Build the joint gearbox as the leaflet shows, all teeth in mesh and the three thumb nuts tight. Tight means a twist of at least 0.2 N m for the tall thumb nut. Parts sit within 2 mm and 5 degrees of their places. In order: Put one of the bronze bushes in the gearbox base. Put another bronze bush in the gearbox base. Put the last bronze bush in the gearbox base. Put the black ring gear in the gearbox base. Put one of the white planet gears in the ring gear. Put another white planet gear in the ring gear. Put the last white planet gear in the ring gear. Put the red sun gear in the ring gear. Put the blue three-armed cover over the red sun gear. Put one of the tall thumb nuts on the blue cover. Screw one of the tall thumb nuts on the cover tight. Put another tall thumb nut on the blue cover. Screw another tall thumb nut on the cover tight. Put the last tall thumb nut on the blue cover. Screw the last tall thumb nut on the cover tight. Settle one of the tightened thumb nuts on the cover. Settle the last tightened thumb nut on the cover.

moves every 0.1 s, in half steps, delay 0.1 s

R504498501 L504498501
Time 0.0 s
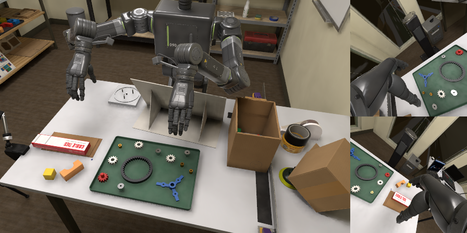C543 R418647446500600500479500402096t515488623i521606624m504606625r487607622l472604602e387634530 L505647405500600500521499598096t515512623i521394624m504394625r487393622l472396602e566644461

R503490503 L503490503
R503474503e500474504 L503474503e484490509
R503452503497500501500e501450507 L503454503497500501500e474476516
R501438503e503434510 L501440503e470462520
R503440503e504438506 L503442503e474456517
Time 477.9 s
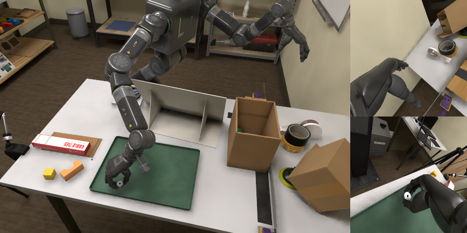C543 R453704380500600500407500463016t515531624i524563625m506562625r491540557l479541553e447628458 L642644515499600500417499556096t515512623i521394624m504394625r487393622l472396602e601650582

R508402527500452500500r499501499
R517428543500434500500
R521456554500422500500t501512496r499502499
R522476558500420500500t501513496e416478559
R522486558500420500500m500494498
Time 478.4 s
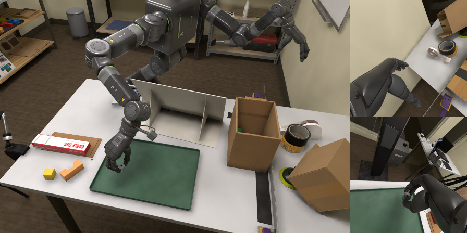C543 R457689389499600500437499422016t515531624i524563625m506562625r490542556l478542551e426619469 L642644515499600500417499556096t515512623i521394624m504394625r487393622l472396602e601649582

R524490559501420498500t501514496i498493498
R522490558503422499500m500493497
R522488558503422499500
R523488557501422498500t501513496
R523488557501420498500e462486552
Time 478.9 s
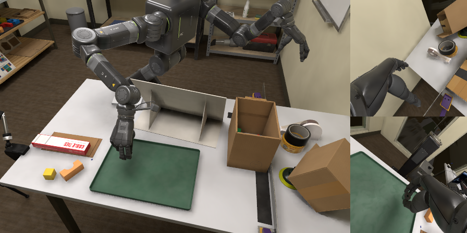C543 R462687402499600500497500400016t515531624i523563625m506562625r490543556l478542551e413614483 L642643515499600500417499556096t515512623i521394624m504394625r487393622l472396602e601649582

R522488558501420498500e468486547
R522488558501420498500e474486539
R523486557501420498500e480488533
R523488557501420498500e483500526
R521490556500420500500e485520522
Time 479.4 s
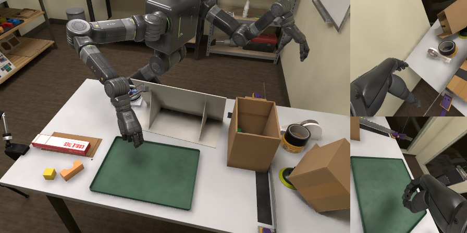C543 R467685416499600500559501419016t515531624i523563625m506562625r490543556l478542551e407612492 L642644515499600500417499556096t515512623i521394624m504394625r487393622l472396602e601650582

R521486554501422498500e487532516
R523488557501420498500
R523488555503424499500
R521488549503430499500
R517490539503444499500
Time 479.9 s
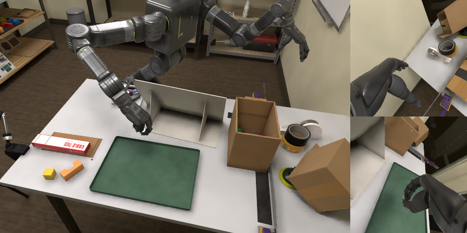C543 R472683428499600499595500469016t515531624i523563625m506562625r490543556l478542551e405619495 L642643515499600500417499556096t515512623i521394624m504394625r487393622l472396602e601650582

R510494523501468498500
hold
R500498504502498501500
hold
hold
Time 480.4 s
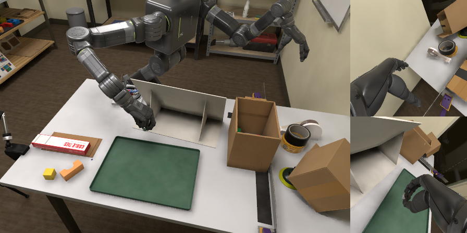C543 R474682431500600500599500483016t515531624i523563625m506562625r490543556l478542551e405620494 L642643515499600500417499556096t515512623i521394624m504394625r487393622l472396602e601650582

hold
hold
R502498501
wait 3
B499500499
B496501493
R499498502 B491502483
B485503471
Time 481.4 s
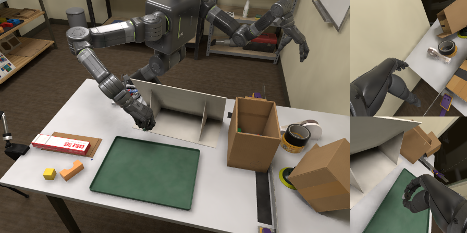C543 R471683431499600500598501481016t515531624i523563625m506562625r490543556l478542551e402620497 L641644514499600500418499557096t515512623i521394624m504394625r487393622l472396602e600650581

B478504461
B473505451
B469507442
B464508434
B461509428
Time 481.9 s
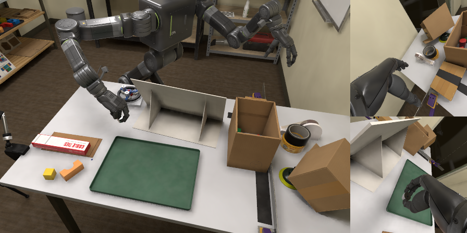C543 R437683448500600500594500465016t515531624i523563625m506562625r490543556l478542551e378620528 L617643501499600500428499570096t515512623i521394624m504394625r487393622l472396602e588650574

B458510423
B457511419
B456511418
B456510417
B456510417
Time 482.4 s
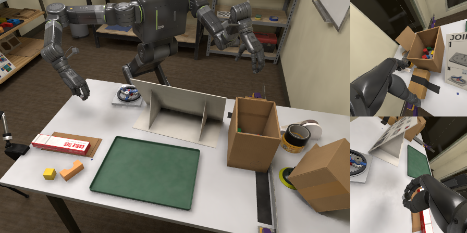C543 R387683490500600500580500440016t515531624i523563625m506562625r490543556l478542551e352620583 L575643490500600501451499587096t515512623i521394624m504394625r487393622l472396602e566650567

Rt500514496m500494498 B457510421
B460510427
B463509432
B468507439
Rt501512496 B471506447
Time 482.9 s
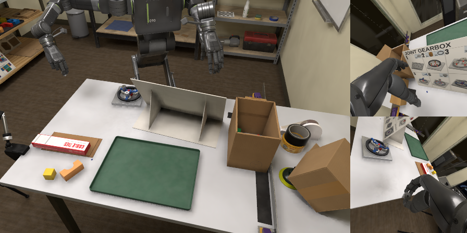C543 R352682542500600500561500421016t514532624i523563625m506563625r490543556l478542551e344620638 L534643491500600500476500597096t515512623i521394624m504394625r487393622l472396602e547650567

B477505457
B482504467
B488502478
B494501488
Rt501514496m500493497
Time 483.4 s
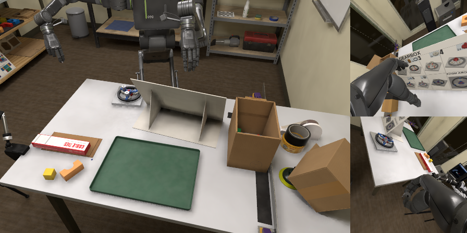C543 R341682568500600500550500414016t514531624i523563625m506563625r490543556l478542551e345620661 L514643495500600500489500599096t515512623i521394624m504394625r487393622l472396602e538650568

hold
hold
hold
hold
hold
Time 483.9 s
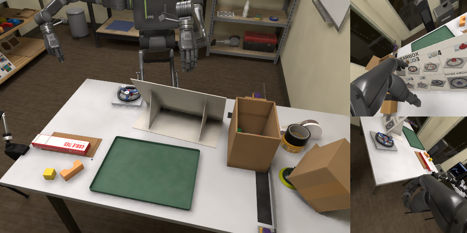C543 R341682568500600500550500414016t514531624i523563625m506562625r490543556l478542551e345620661 L514643494500600501489499599096t515512623i521394624m504394625r487393622l472396602e538650568

Re501520503
Re502538505
Re503550503
Re504548501
Rt502513496e504550500 Le496504499
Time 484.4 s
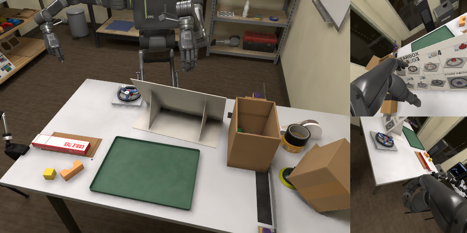C543 R341682568500600500550500414016t514531624i523563625m506562625r490543556l478542551e345628662 L514643494500600501489499599096t515512623i521394624m504394625r487393622l472396602e538650568

Re507552499
Re506546496
hold
hold
hold
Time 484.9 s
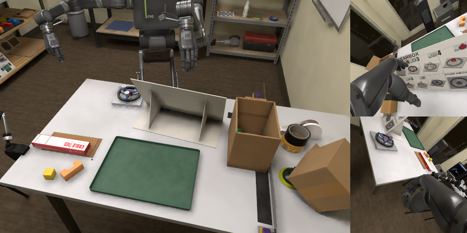C543 R341683568500600500550500414016t515531624i523563625m506562625r490543556l478542551e347636662 L514644494500600501489499599096t515512623i521394624m504394625r487393622l472396602e538650569

hold
R522498494500488500500
R545500486500476500500
R575504474500458500500e486498460
R598508466500444500500e481494441
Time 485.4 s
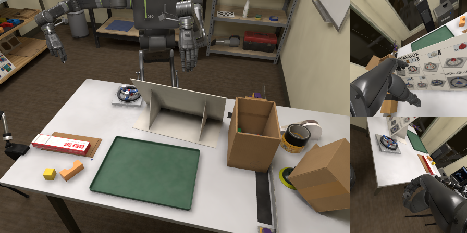C543 R348683566500600500562500421016t515531624i523563625m506562625r490543556l478542551e345635658 L514643494500600501489499599096t515512623i521394624m504394625r487393622l472396602e538650568

R619510457500432500500e476486419
R628510455500426500500
R633510454498424499500
R634508457498424499500
R634508457500424500500
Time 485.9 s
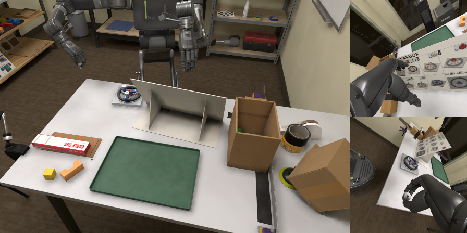C543 R377686555499600500595501469016t515531624i523563625m506562625r490543556l478542551e340628634 L514643494500600501489499599096t515512623i521394624m504394625r487393622l472396602e538650568

R634508457500424500500
R635510455501424498500
R634512457499422497500
R634512457499422497500
R634510457498424499500
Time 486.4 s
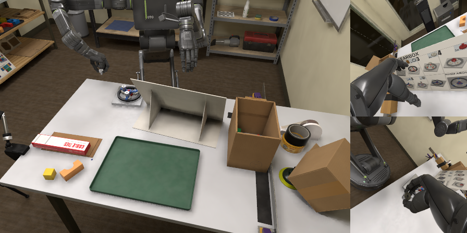C543 R408689544500600500595500532016t515531624i523563625m506562625r490543556l478542551e349616595 L514644494500600501489499599096t515512623i521394624m504394625r487393622l472396602e538650568

R635508455500424500500e611488346
R634508457500424500500e628496358
R633508459498424499500e641504374
R628512461499426497500e648514394
R606524467499438497500
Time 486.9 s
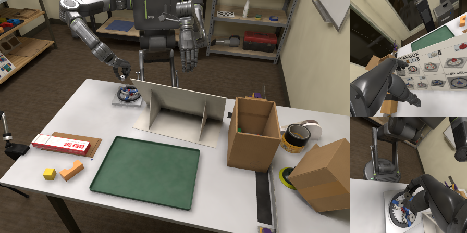C543 R440692534500600500558500581016t515531624i523563625m506562625r490543556l478542551e379616563 L514644494500600501489499599096t515512623i521394624m504394625r487393622l472396602e538650568

R581536476500452500500
R544538487499472502500
R519530497
R502520501498498499500
R499512502498500499500
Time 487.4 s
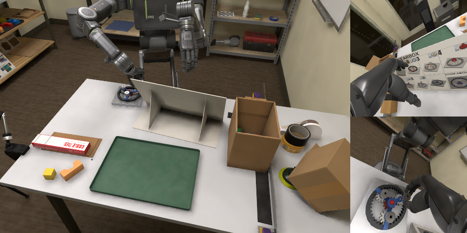C543 R451700530500600501538499593016t515531624i523563625m506562625r490543556l478542551e395622555 L514644494500600501489499599096t515512623i521394624m504394625r487393622l472396602e538650568

hold
hold
hold
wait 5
R499496504
hold
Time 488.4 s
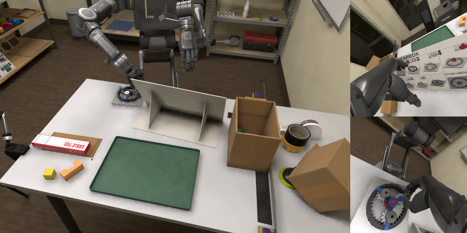C543 R450701530500600500538500593016t515531624i523563625m506562625r490543556l478542551e395623555 L514644494500600501489499599096t515512623i521394624m504394625r487393622l472396602e538650568

hold
R502498501
hold
R504500501
R503502503
R502504501
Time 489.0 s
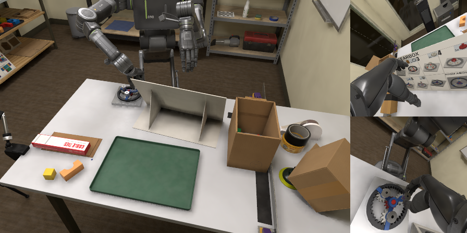C543 R450701530500600500538500593016t515531624i523563625m506562625r490543556l478542551e395623555 L514644494500600501489499599096t515512623i521394624m504394625r487393622l472396602e538650568

R502504501
R501504503
R501504503
R501504503
R501504503t501513496
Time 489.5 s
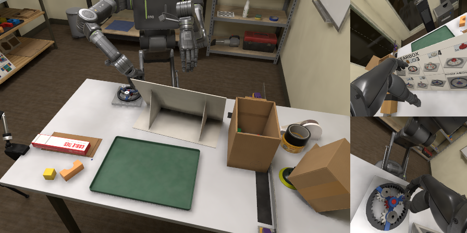C543 R451703530500600500538500593013t515533623i523562625m506561625r489543556l478542551e395624555 L514644494500600501489499599096t515512623i521394624m504394625r487393622l472396602e538650568

R501504503
R501504503
R501502503
R501496503t501512497
hold
hold
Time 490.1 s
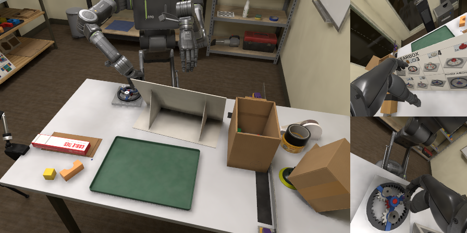C543 R450704530500600500538500593013t515532624i523561625m506561624r489543556l479542551e395624555 L514644494500600501489499599096t515512623i521394624m504394625r487393622l472396602e538650568

hold
R501498503
Rt501510497i500496499m500496499
R501498503500512500500t501509497m500497499
R501498503500530500500t501508498i500497499
R501498503500558500500t501507498m500497499
R501498503500584500500t501506498
R501498503498602499500m500498499
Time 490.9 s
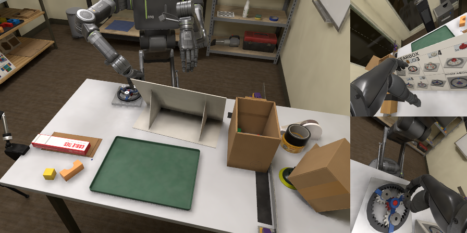C543 R450704530500600500559500581014t515532624i524561625m506561625r489543556l479542551e387625558 L514644494500600501489499599096t515512623i521394624m504394625r487393622l472396602e538650568

R501498503498608499500t501507498i499498500
R501498503498608499500t501509498i499497500m500497499
R501498503500608500500t502511497i499496499m499495498
R501498503500588500500
R502498501501550498500t502510498
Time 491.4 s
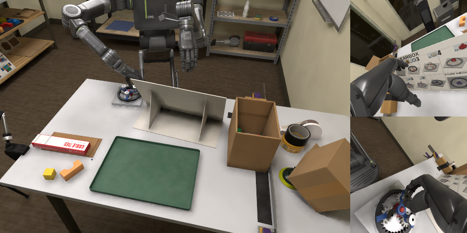C543 R450704530499600500600501507014t515532624i524561625m506561624r489543556l479542551e371620568 L514644494500600501489499599096t515512623i521394624m504394625r487393622l472396602e538650568

R502498501t502509498m500496499
hold
Rt502508498
R503498503499498502500t501505498i500498499m500498499e509486495
R503498503497486501500t500502500i500499500m500499500e510494491
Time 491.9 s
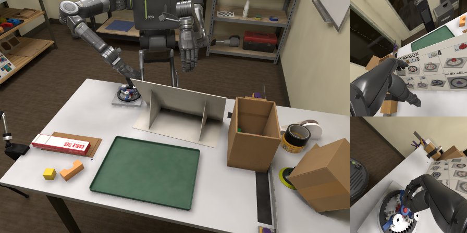C543 R450704530500600500600500493014t515532624i524561625m506561625r489543556l479542551e370619569 L514644494500600501489499599096t515512623i521394624m504394625r487393622l472396602e538650568

R503498503498468499500t500499500i500501500m500501500e513512488
R501500503500436500500i500501500e525536480
R502498501502408501500t500499500i500502500m500502500e548538467
R502498501500390500500t500498500i500502500m500502500e570534455
R503498503500386500500t500496500i500504500m500505500r500499501l500499501e584526452
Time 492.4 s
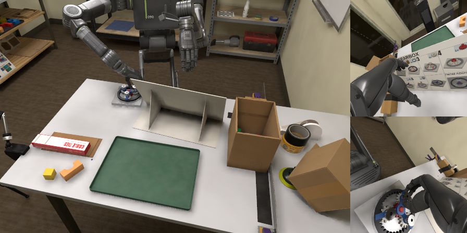C543 R450704530500600499588500547020t515529624i524564625m506563625r489543556l479542551e378624563 L514644494500600501489499599096t515512623i521394624m504394625r487393622l472396602e538650568

R502496501500386500500t500496500i500504500m500505500r500499502l500498504e591516455
R501498503499386502500r500498506l500499503e600510456
R501498503499386502500t500499500r500499504l500499506e597506462
R501498503499386502500i500501500r500499506e593500468
R502498501499386502500r501499505e587496477
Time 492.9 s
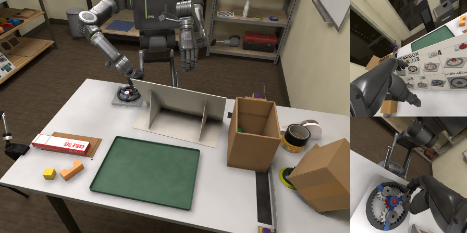C543 R451704530501600500516500599028t515525624i524568625m506568625r490541562l479539558e399626554 L514644494500600501489499599096t515512623i521394624m504394625r487393622l472396602e538650568

R500498500499392502500e574492482
R500496500499428504500r500500502l500500501
R499498502499466504500
hold
hold
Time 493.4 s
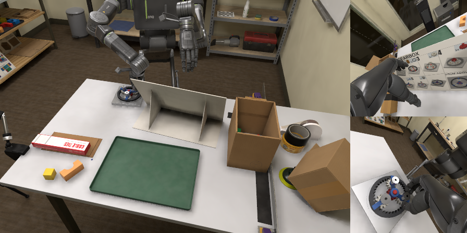C543 R451704531500600500465500594029t515525624i524569625m506568625r490540566l479539559e409625552 L514644494500600501489499599096t515512623i521394624m504394625r487393622l472396602e538650568

hold
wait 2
Re495516502
Re490532504
Re487544506
Re491546507
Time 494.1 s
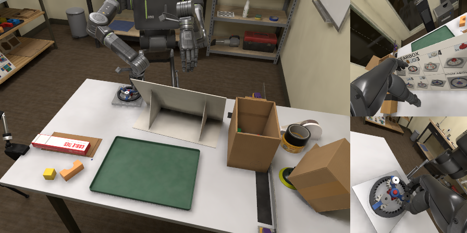C543 R451704530500600500465500594029t515525624i524569625m506568625r490540566l478539560e407630552 L514644494500600501489499599096t515512623i521394624m504394625r487393622l472396602e538650568

Re493546508
hold
hold
hold
hold
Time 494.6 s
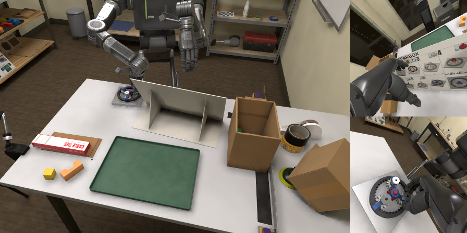C543 R451704530500600500465500594029t515525624i524569625m506568625r490540566l478539560e406635554 L514644494500600501489499599096t515512623i521394624m504394625r487393622l472396602e538650568

R501498503500502500500t500505500i500496500m500496500
R499498502500506500500
R499498502500516500500t500505500i500496500m500496500
R499498502500528500500t500501500i500501500m501500500
R499498502500550500500t501508498i499497499m500498499r500500499l500500499
R499498502498576499500t502517494i499493498m500494497r500500497l500500497
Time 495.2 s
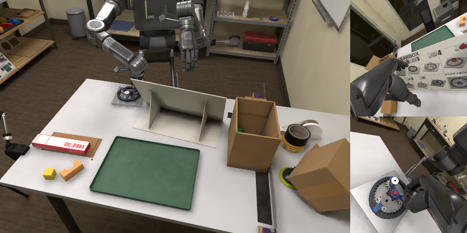C543 R451704530500600500478500597021t515529625i524565625m506564625r490540566l478539559e403636554 L514644494500600501489499599096t515512623i521394624m504394625r487393622l472396602e538650568

R499500504498596499500t503525491i498489497m499490496l501500497
R499498504500604500500t504525490i498489496m500491496r500500497
R500498504501606498500t505525490i498488496m500490496r500500497l501501498
R500498504501606498500t505525491m500491497l500500498
R500498506498608499500t506524492r500500497l500500498
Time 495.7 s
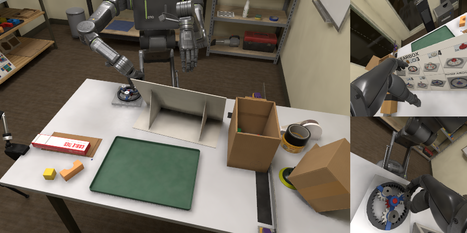C543 R451704530500600500553500585015t513532624i523563625m506561624r490540562l479540555e386640561 L514644494500600501489499599096t515512623i521394624m504394625r487393622l472396602e538650568

R500498504500606500500t506522492i499490497m499493497l500500498
R500498504500608500500t506520493i499491497m500494497r500501497l500501498
R500498504501606498500t505518494i499492498m500494498l500501498
R502498505498608499500t505517494m500495498r500501498l500501498
R502498505498606499500t505516495r500501498
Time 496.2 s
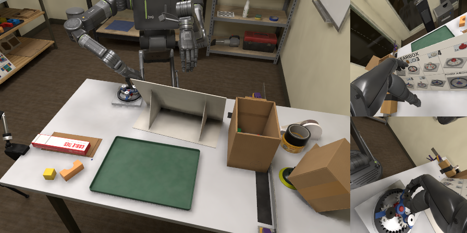C543 R450704529499600500599501514016t513532624i524563625m506562624r490541558l479541552e368640574 L514644494500600501489499599096t515512623i521394624m504394625r487393622l472396602e538650568

R502498505498606499500l500501499
R502498505498604499500r500501499
R505498504498606499500
R505498504498608499500
R505498504498608499500
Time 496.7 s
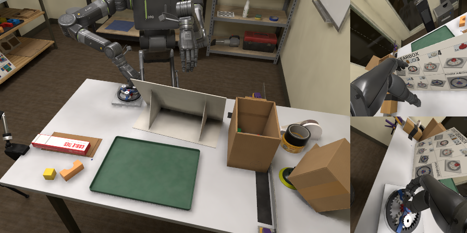C543 R449704530499600501575501434016t514532624i524563625m506562624r490542556l478542551e363641579 L514644494500600501489499599096t515512623i521394624m504394625r487393622l472396602e538650568

R506498502498606499500
R504498501498606499500
R504498500498608499500
R504498500497608501500
R504498500497602501500
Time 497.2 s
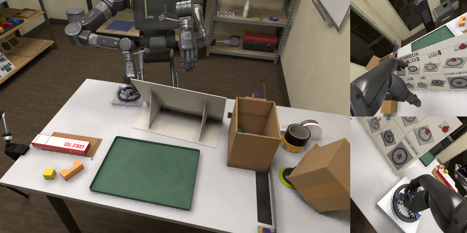C543 R449704530501600501498501400016t514531624i524563625m506561624r490542556l478542551e375654574 L514644494500600501489499599096t515512623i521394624m504394625r487393622l472396602e538650568

R504496501499572502500
R502496501499534502500
R502498501499510502500
hold
hold
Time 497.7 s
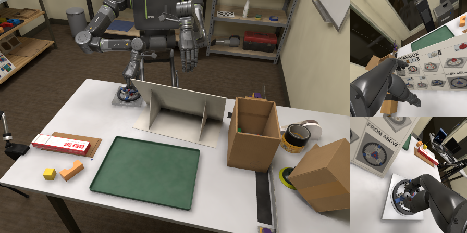C543 R449704531500600500458500409016t514531624i524562625m506562624r490542556l478542551e383659571 L514644494500600501489499599096t515512623i521394624m504394625r487393622l472396602e538650568

R503496499499484502500t502509498i499496499m500498500r500501500e490486498
R504496500499466502500t500501500i500499500m500499500r500500499e473476504
R503496499500430500500t500499500i500501500m500501500r500499500e442462520
R502498501500398500500t500499500i500502500m500502500r500499500e419452536
R501498503500378500500t500499500i500503500m500502500e413442545
